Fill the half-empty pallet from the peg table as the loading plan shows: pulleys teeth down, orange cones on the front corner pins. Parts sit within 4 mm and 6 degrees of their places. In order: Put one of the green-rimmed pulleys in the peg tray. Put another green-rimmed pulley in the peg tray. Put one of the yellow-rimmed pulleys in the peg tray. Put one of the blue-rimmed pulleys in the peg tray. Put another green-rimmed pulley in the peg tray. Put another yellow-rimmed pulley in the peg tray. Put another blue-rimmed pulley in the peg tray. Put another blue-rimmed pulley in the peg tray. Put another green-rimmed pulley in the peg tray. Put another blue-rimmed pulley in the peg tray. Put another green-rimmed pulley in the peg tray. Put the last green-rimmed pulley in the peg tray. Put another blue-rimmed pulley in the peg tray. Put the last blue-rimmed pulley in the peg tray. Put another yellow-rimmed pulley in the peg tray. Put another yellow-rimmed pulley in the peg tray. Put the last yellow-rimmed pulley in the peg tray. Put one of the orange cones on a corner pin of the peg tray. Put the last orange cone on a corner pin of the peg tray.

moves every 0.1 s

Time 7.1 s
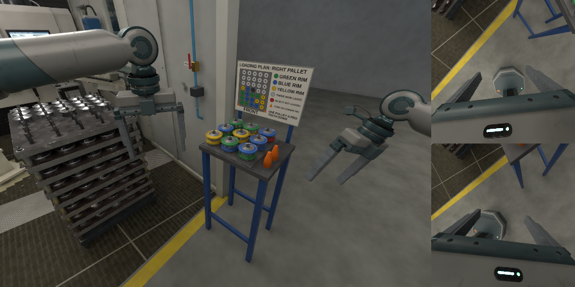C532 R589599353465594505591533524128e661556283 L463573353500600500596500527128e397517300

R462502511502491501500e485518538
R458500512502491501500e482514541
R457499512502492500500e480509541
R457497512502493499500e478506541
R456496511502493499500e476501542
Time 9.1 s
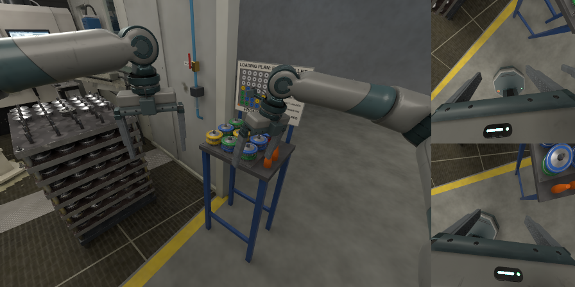C532 R534591368484598508588511547128e623539331 L464573353500600500596500527128e398517300

R490492502504500495500e483484508
R491492502503500496500e486485506
R493493501502500496500e488487505
R494495501502500497500e489489504
R496495500
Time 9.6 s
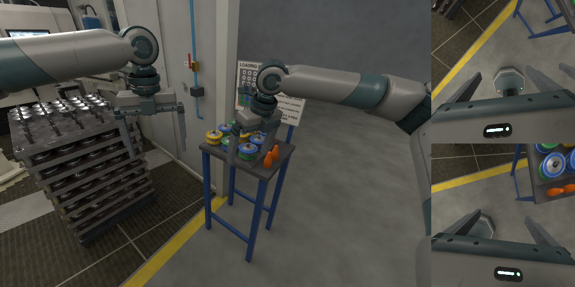C532 R531589369489599511588504547128e617533333 L464573353500600500596500527128e398517300

R497497500
hold
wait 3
R499498498
R498498497
hold
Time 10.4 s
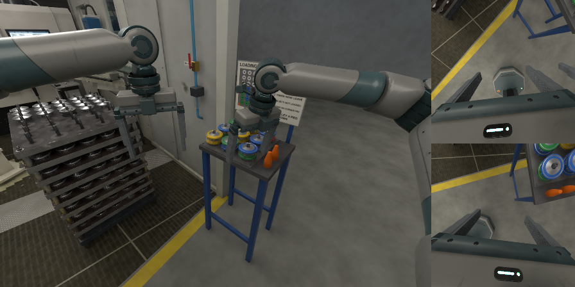C532 R530588369490599512588503547128e617532334 L464573353500600500596500527128e398517300

R498498497
R499498498
hold
hold
R487501502501499500480 L500505496503506499480
R474504505502498501500 L501511493505513499500
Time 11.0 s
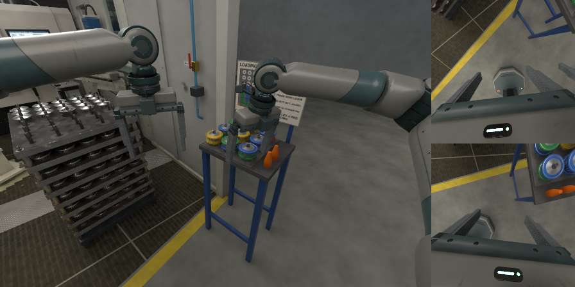C532 R529588369490599512588503547117e616531334 L464573353500600500596500526113e398517300

R455507509504496501500 L501519490507520498500
R443509513505494502500e456500523 L501523489509524498500
R436511515505493502500e450500524 L502525488509526497500
R433511516505493503500 L503525487510527497500
R432511515506493503500 L504525486510527497500
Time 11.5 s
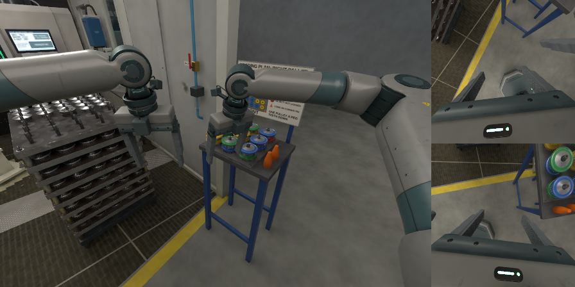C532 R509592374487598516584502554108e600531342 L465582349504599511600496495108e390523298

R432511515506493503500 L504525486510527498500
R431511515506492503500 L505525485510528498500
R431512516506492503500e443508515 L505525486510528498500
R431512516506492503500e442508512 L505525485510528497500
R434511516506493503500e445508509 L504524486510527497500
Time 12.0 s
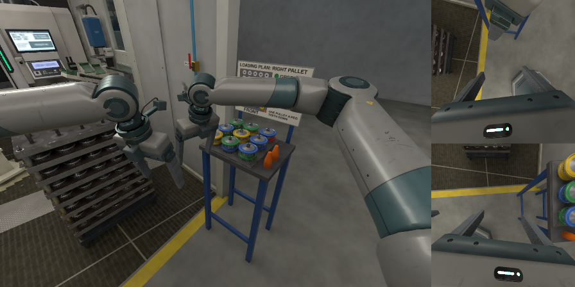C532 R481597381482596522578501562108e577534349 L467593344514597521590497457108e381533295

R441509514505494503500 L504523486509525497500
R452507511504495503500 L504520488508522498500
R469504507 L504513491505515499500
hold
R495500501
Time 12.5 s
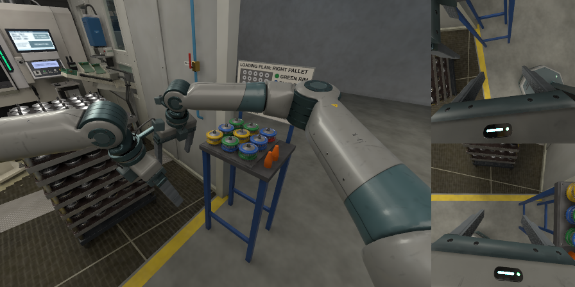C532 R464600385478594524574500567108e563536351 L469600340523594526575500434108e375541291

R500499500501500501500
hold
hold
hold
hold
R502499500
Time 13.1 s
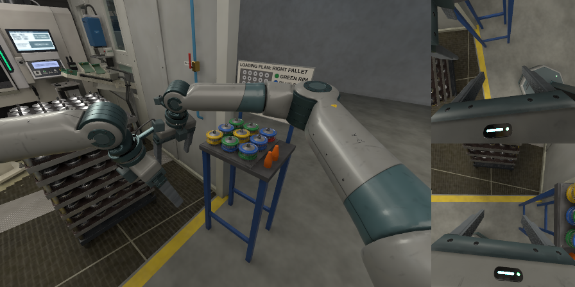C532 R463600385477594525574500567108e562536351 L468600340523594525575500434108e375541291

hold
hold
R502499499
hold
hold
hold
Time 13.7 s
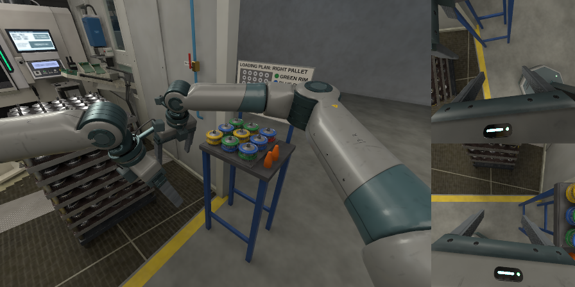C532 R464600385477594525574500567108e563536351 L469600340523594525575500434108e375541291

B501501499
B505502496
L500499499 B510504491
B516507486
B522510481
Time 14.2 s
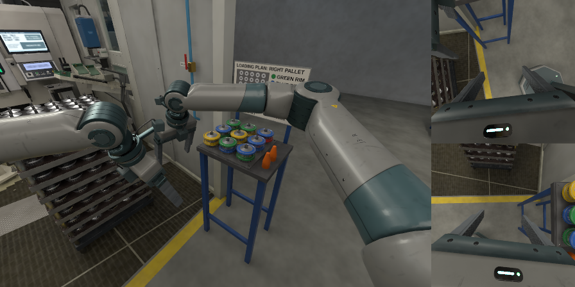C532 R464600386477594525574500567108e562537351 L468600340523594526575500434108e374541290

B528512476
B533514472
B537516468
B541518464
B545519460
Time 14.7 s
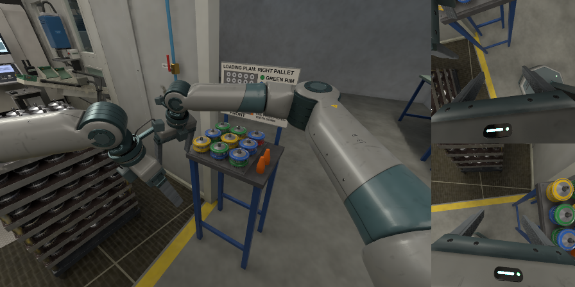C532 R464600386477594525574500567108e562537350 L468600340523594526575500434108e375541288

B549520457
B553521455
B555522453
B557523451
B558524450
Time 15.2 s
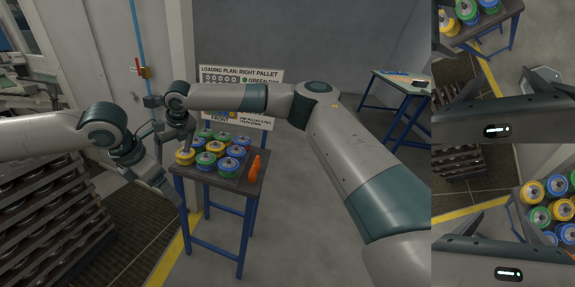C532 R464600386477594525574500567108e563537350 L468600340523594525575500434108e375541287

B559524449
B559524449
B559524449
B558524450
B557523451
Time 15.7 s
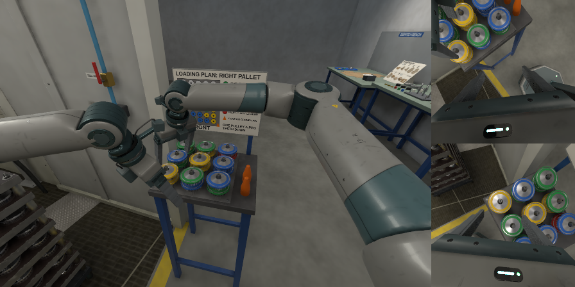C532 R464600385477594525574500567108e563536349 L469600340523594525575500434108e376541287

B555522452
B552521454
B549520458
B545519461
B541518464
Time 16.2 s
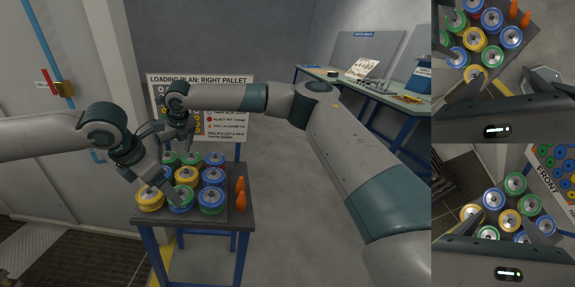C532 R464600385477594525574500567108e563536350 L469600340523594525575500434108e375541288

B537516468
B532514472
B527511477
B521509481
R501498498 B516507486
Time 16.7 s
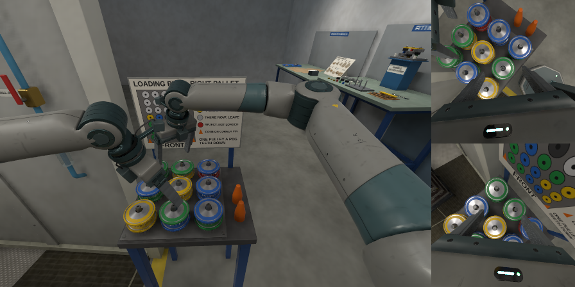C533 R464600385477594525574500567108e563536350 L469600340523594525575500434108e375541289

B510505491
B505502496
hold
hold
hold
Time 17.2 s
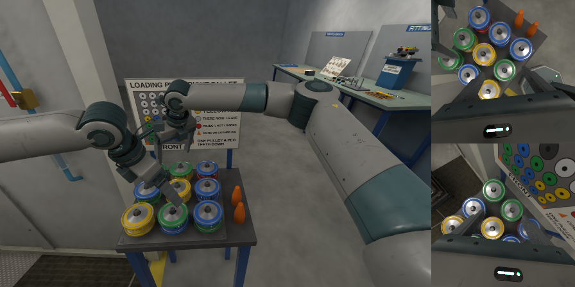C532 R464600385477594525574500567108e563536351 L468600340523594526575500434108e374541292

hold
hold
hold
hold
R502506510 L503509500
R504516521 L505520502
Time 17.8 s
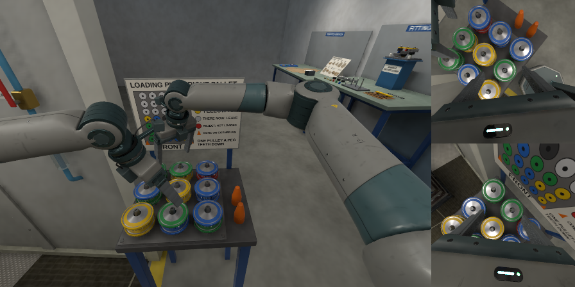C532 R464600386477594525574500567108e563537351 L469600340523594526575500434108e375541292

R505533530 L506535503
R505545532 L505543503500501500500
R504546525 L504543502
R503541517e495526503 L504539501
R502536508e496521502 L503536500501500500500
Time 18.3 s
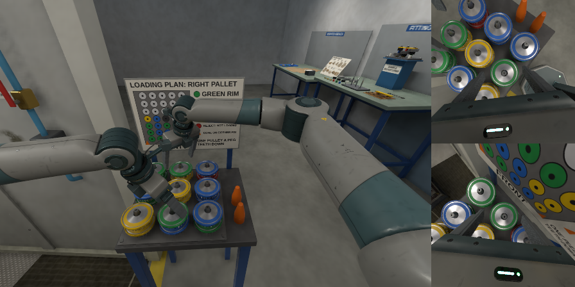C532 R465616397477594525574500567108e561547352 L470615341523594525574500433108e376551294

R501535503e498521501 L502535499
R501531500e497518501 L501531499
R500524499 L501524499
R500514499 L500514499
hold
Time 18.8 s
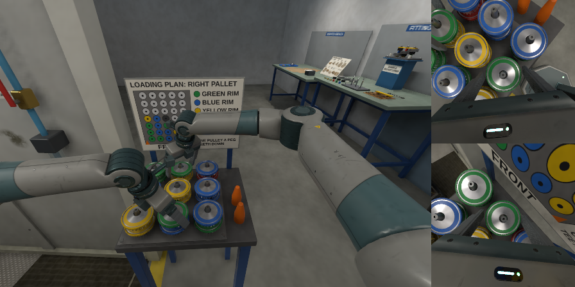C532 R465627398477594525574500567108e561553353 L471627341523594525575500433108e376559294

L500501499
hold
R501499499
hold
R501499499500500500460 L501499499500500500460
R501499499500500500460 L501499499500500500460
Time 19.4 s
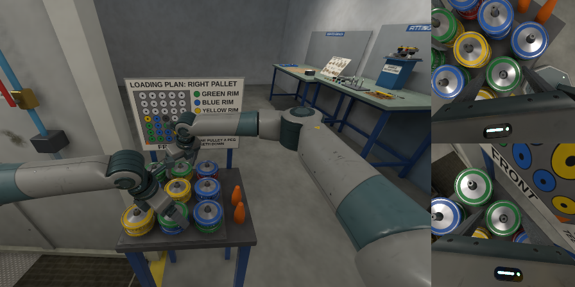C532 R466628398477594525574500567097e561553353 L471628341523594526575500433106e376559294

R500499499500500500460 L501499499500500500460
R500499499501500500490 L501499499500500500490
R500491499500500500490 L501492499500500500490
R500478499500500500490e498498500 L501479499500500500490e500485500
R500464499e499484499 L500465499
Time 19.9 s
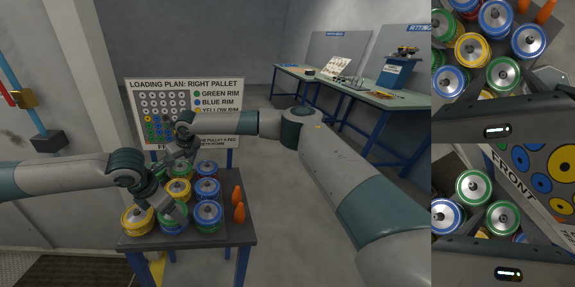C533 R465625398477594525574500567097e561552352 L471625341523594525575500433097e376558294

R501454498e501477498 L500455499
R502451496e499473498 L499452497
R502453492e502476497 L498454496
R501459489500497500500e504481497 L495459497500496500500
R501466485500491500500e506486498 L493467497500489500500
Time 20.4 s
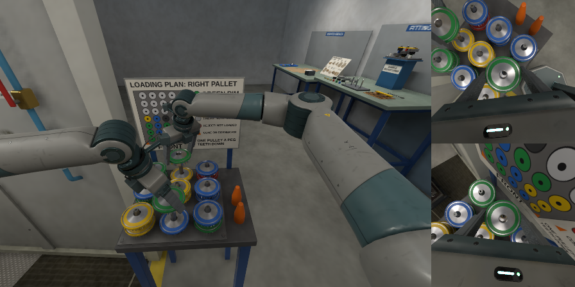C532 R466608396477594525573500568097e562543352 L470608341522594526576500435097e376546293

R502474481500485500500e509492499 L491474497500482500500
R503479478500482500500e512495499 L490478497501478500500
R505482476500481501500e515497499 L489482496500477500500
R505484475500481500500e514499499 L488484496500477500500
R505488479500484500500e511499499 L489488495500481500500
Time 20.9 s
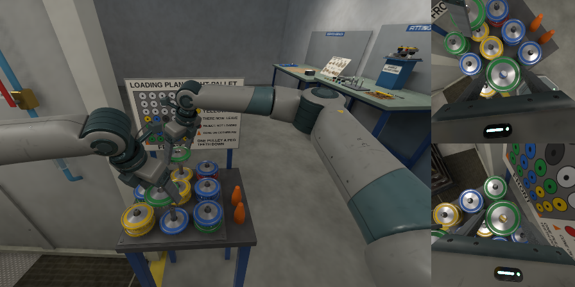C532 R467601388471594519554500584097e568540351 L465601340514594531592500460097e376540292

R503492485 L493491496500487500500
R502495492500495500500
hold
L500498499
R501498499
hold
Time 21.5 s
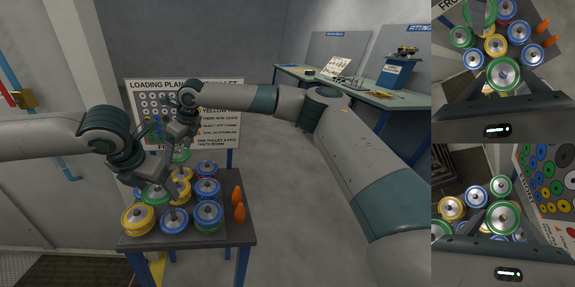C532 R467600385470594516549500587097e570540351 L464600339511594532595500468097e376537292

B501503505
B503509513
B506515522
B508522532
B510528541
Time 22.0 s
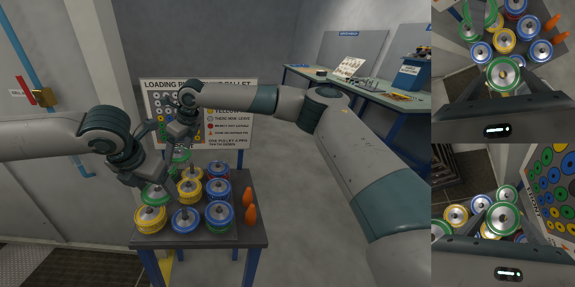C532 R467600385470594516549500587097e569540351 L463600340511594532595500468097e375538291

B512534550
R499497497501500500500 B514539557
B515544564
B516549570
L499497498501500500500 B517552576
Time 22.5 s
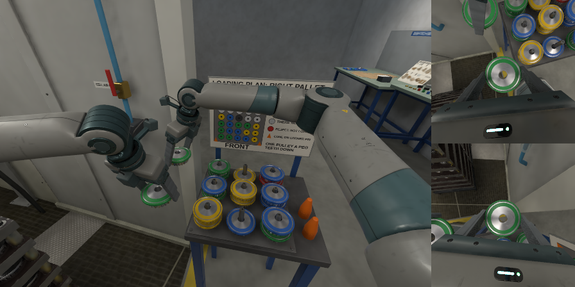C533 R467600385470594517549500587097e569540351 L464600339511594532595500468097e375537291

B518555581
B518557584
B518559586
B518560586
B519559586
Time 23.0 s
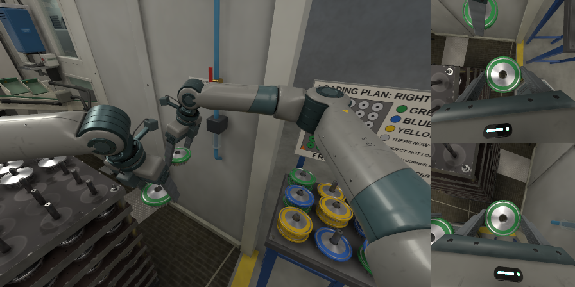C533 R467600385470594517549500587097e570540350 L464600339511594532595500468097e376537291

B519558585
L500498498 B518557583
B517555579
B516551574
B515546569
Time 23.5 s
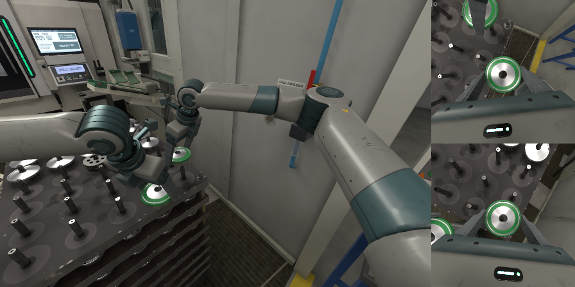C533 R468600385470594517549500587097e571540350 L464600339511594532595500467097e377537291

B514542562
R503497499 B513537555
B511532547
B509526538
B507520529
